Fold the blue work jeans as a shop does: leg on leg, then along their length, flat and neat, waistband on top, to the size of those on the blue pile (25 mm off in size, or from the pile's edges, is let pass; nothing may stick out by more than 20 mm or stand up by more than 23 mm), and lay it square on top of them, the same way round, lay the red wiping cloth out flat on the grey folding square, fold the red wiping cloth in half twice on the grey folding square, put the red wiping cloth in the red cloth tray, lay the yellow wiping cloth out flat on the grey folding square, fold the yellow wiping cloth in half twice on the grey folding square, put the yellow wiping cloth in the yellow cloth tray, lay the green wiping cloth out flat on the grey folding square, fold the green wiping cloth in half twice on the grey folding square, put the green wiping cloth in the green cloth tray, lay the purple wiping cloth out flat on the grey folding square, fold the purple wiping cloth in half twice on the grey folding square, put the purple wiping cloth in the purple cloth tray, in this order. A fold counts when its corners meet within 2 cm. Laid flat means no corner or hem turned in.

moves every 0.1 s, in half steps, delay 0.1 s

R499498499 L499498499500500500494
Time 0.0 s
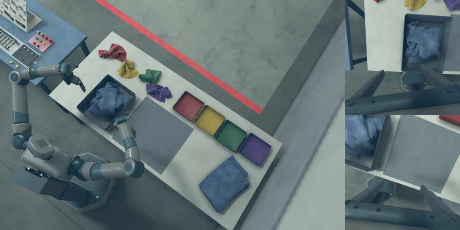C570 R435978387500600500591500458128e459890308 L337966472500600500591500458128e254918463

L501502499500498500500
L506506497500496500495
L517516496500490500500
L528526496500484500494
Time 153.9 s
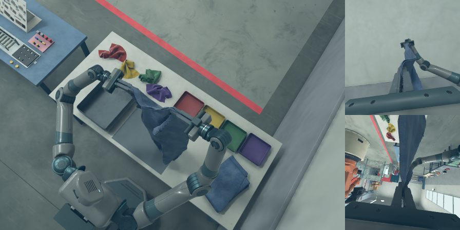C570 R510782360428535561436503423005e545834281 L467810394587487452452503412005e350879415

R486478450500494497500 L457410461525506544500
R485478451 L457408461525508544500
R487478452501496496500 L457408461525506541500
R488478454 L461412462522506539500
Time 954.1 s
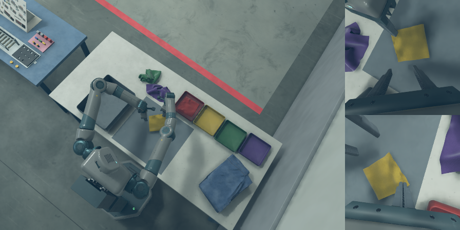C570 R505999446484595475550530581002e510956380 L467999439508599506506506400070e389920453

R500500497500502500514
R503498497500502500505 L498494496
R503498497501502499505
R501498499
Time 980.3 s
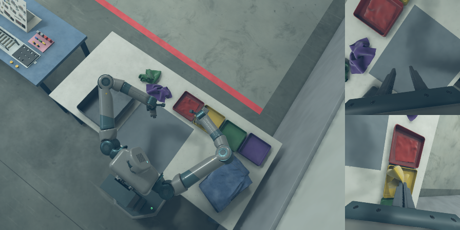C570 R583996430520593532550463578002e598907333 L486999434508600503514502401047e403906453

R500442497 L611404488513504465504
R501444499 L618410486514504464500
R501450499e493478496 L621416486512506463500
R500460500 L621432486514506461500
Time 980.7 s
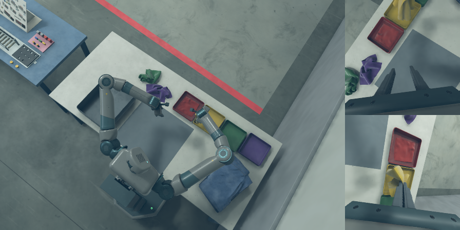C570 R583988430520593532550463578002e598903331 L503987433525596509513506401051e407899450

R500468500 L621450486512506463500e551492498
L625470487514506461500
L635484491514508461504
L648492492515510457500
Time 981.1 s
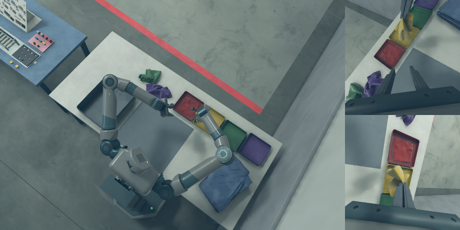C570 R583983430520593532550463578002e597900330 L522978431543589515512511401051e415897450

R499496499 L655498490515512457497e590552514
L652500487515512457500
L642500486515510460500
L616502489513508465500
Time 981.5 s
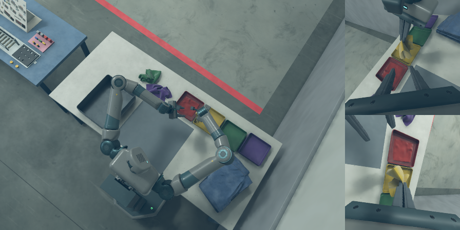C570 R583982430520593532550463578002e597900330 L545978430562576518509516402052e428903451

L586502492511506473500
L551500495
L524500497504502490500
L507498498
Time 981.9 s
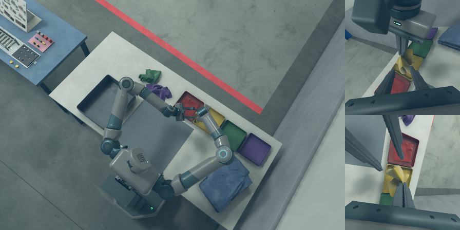C570 R583982430520593532550463578002e597900330 L561978429574565520508521402052e438912452

hold
hold
hold
hold
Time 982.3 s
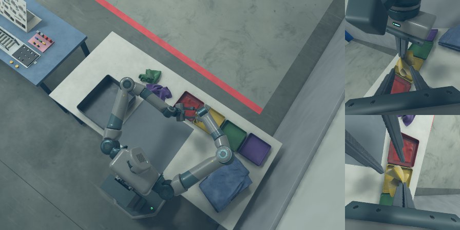C570 R583982430520593532550463578002e597900330 L562978428575563520508521403052e438913453

hold
L496498499
R496498499
hold
hold
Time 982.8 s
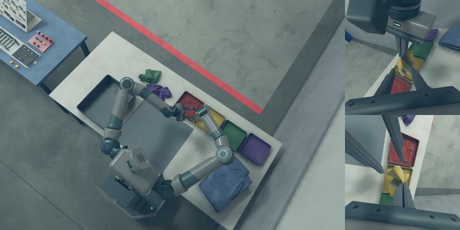C570 R583982430520593532550463578002e597900330 L562978429575563520508521403052e438914453

R499498499 L499500499
hold
hold
L499498499
hold
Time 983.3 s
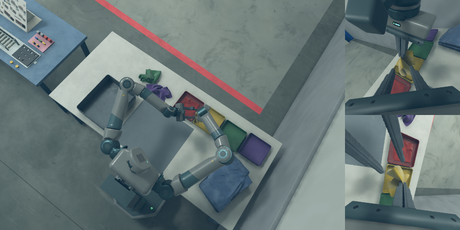C570 R583982430520593532550463578002e597900330 L562978429575563520508521403052e438914453

hold
hold
hold
hold
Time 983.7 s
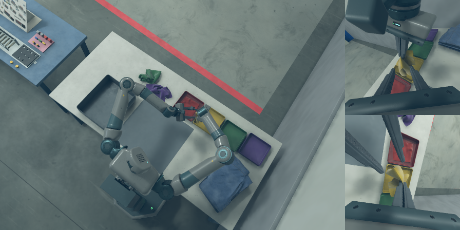C570 R583982430520593532550463578002e597900330 L562978429575563520508521403052e438914453

L504502498500502497503
L511508499498506496496
L521516500497510494500e503524506
L530522503494516492500
L536526505495518490500
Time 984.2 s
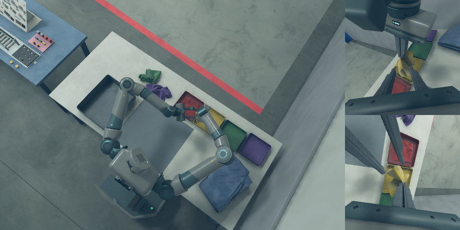C570 R583982430520593532550463578002e597900330 L563979429577562517506520402048e438916453

L536528505494518489496
L531524504495516490500
L526518504497512492500
L516510501497508494500
